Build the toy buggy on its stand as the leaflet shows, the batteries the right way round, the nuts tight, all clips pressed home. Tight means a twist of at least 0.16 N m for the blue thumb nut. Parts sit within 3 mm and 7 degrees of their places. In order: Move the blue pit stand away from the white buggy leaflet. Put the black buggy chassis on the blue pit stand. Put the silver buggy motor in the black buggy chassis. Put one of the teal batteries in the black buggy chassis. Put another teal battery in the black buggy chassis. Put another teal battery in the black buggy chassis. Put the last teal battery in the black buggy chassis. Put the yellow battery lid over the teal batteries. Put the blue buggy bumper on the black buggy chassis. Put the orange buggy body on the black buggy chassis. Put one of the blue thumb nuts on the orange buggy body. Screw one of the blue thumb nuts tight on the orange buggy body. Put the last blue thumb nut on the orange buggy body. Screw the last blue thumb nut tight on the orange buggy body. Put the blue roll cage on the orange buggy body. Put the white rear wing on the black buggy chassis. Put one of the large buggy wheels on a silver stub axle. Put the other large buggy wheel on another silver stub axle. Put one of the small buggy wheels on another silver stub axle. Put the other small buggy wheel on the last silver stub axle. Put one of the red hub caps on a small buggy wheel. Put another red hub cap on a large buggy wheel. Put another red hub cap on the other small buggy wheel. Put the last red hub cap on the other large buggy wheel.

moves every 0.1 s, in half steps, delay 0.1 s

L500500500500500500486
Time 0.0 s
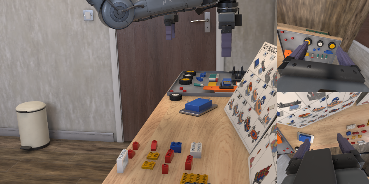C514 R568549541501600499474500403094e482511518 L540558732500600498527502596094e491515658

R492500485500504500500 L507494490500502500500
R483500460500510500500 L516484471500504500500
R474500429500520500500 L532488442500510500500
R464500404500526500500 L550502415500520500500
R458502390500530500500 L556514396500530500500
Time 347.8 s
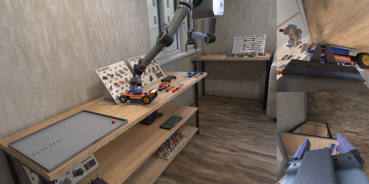C517 R642568836501600501597500474094e670531752 L475615619470570436591502460017e548515617

L498498490
hold
L498500495
hold
hold
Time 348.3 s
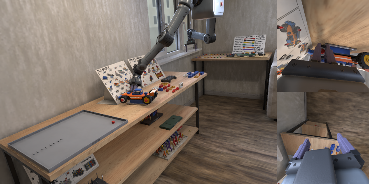C517 R642568836501600501597500474094e670531752 L474615618470571436591502460017e548515616

hold
L501500498500500500515
hold
hold
hold
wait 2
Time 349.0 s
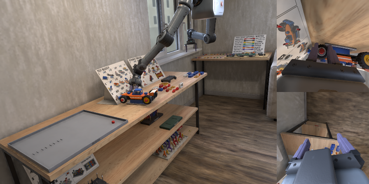C517 R642568835501600501597500474094e670531752 L474615617470571436591501460032e548515616

L500496504
L505480515
L511464526501498498500
L510452522503494497500
L504444510510488496500
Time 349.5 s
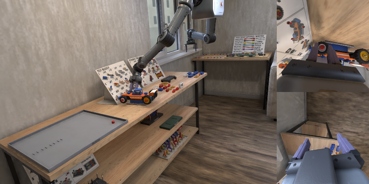C517 R642568836501600501597500474094e670531752 L476608622472572436592501461032e550515611

L496448490520474493500e518506482
L488458471529460493500
L488472467537454494500
L493486469541452495500
L495494470542448498500
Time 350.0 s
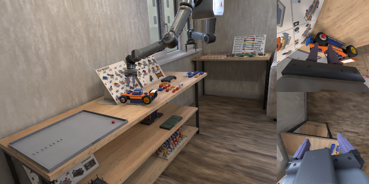C517 R642568835501600501597500474094e670531752 L474598616497589455600502497032e556519612

L492494473542448504500
L493496475542450509500
L494496478540450512500
L491494479538448518500
L488492478536448522500
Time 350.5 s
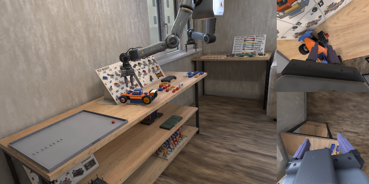C517 R642568835501600501597500474094e670531752 L472596609500600495589502546032e559523620

L491492475534450523500e517512527
L491492475532450526500e520514530
L491490470528448531500e524516540
L493490469525448534500e526514548
L495488465522450535500
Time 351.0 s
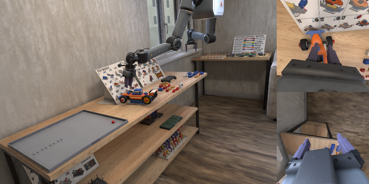C517 R642568835501600501597500474094e670531752 L469593602473595518559502581032e563526628

L495486461519450538500
L498486454514452538500
L501490451511454537500
L502492460506464528500
L503494473501476518500
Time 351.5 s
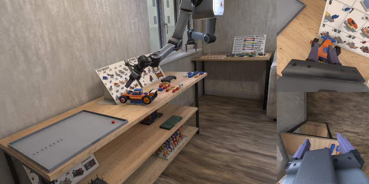C517 R642568835501600501597500474094e670531752 L469589588434574509514501599032e568527643

L502496486500488511500
hold
hold
hold
B499502500
B497508500
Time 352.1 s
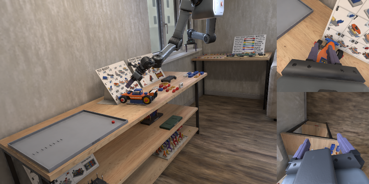C517 R642568835501600501597500474094e670531752 L469589586430571505509501600032e568527644

L499500497 B493517500
B489528499
B486537499
B483545499
B480551499
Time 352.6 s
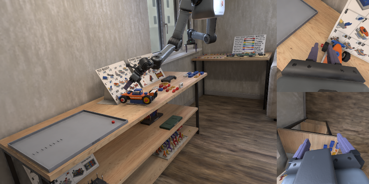C517 R640568824501600501596500474094e667531740 L466589575430571505509501600032e565527633

B478555499
B477558499
B477560499
B477559498
B478557498
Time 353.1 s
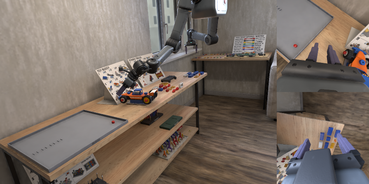C517 R631568787501600501596500473094e657531700 L456589539430571505509501600032e555527593

B479552499
B482546499
B485539499
B488531500
B491522500
